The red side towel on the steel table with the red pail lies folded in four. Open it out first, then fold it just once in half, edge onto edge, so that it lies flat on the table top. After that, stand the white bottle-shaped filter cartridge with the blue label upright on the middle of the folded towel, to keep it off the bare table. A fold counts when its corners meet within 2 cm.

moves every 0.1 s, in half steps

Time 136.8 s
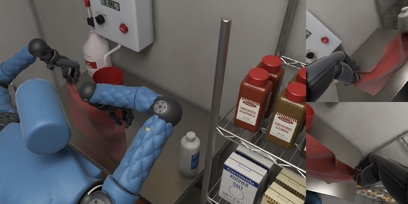C542 R457720467503599485580507560000t518545621i525558624m506560625r487555622e501657416 L402711522494600496421493439000t517460623i524446625m506447625r487452621e322706514

hold
hold
hold
hold
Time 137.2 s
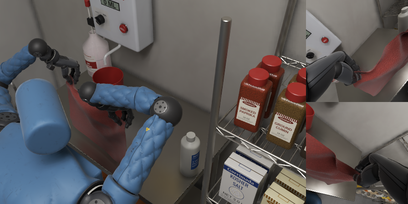C542 R457720467503599485580507560000t518545621i525558624m506560625r487555622e501657416 L402711522494600496421493439000t517460623i524446625m506447625r487452621e322706514

hold
hold
hold
hold
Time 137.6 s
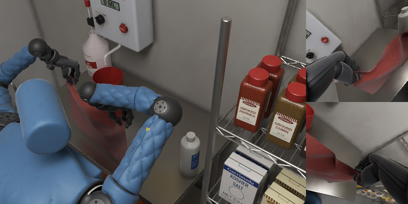C542 R457720467503599485580507560000t518545621i525558624m506560625r487555622e501657416 L402711522494600496421493439000t517460623i524446625m506447625r487452621e322706514

hold
hold
hold
hold
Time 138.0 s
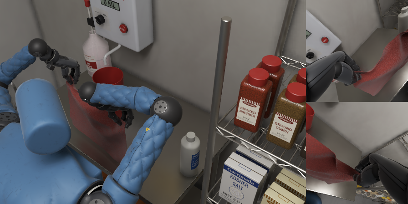C542 R457720467503599485580507560000t518545621i525558624m506560625r487555622e501657416 L401711522494600496421493439000t517460623i524446625m506447625r487452621e322706514

hold
hold
R500496497 L500500497
R500492497 L500502497
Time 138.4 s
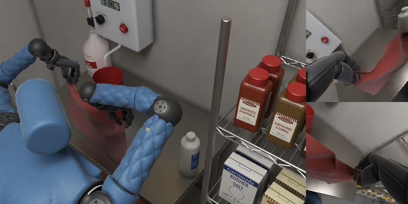C542 R457719467503599485580507560000t518545621i525558624m506560625r487555622e501657416 L401711523494600496421493439000t517460623i524446625m506447625r487452621e322706514

R500488497 L501504496
R501484496 L501508496
R501484496e495488493 L500510497
R501484496e492482491 L498508496
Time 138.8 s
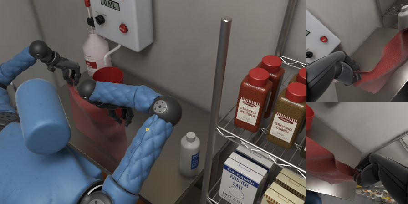C542 R458717467503599485580507560000t518545621i525558624m506560625r487555622e500656415 L402713523494600496421493439000t517460623i524446625m506447625r487452621e321707513

R500486497e492482491 L498504496
Re492486494 L501504498
R504504498 L504510501
R507516504 L506518502
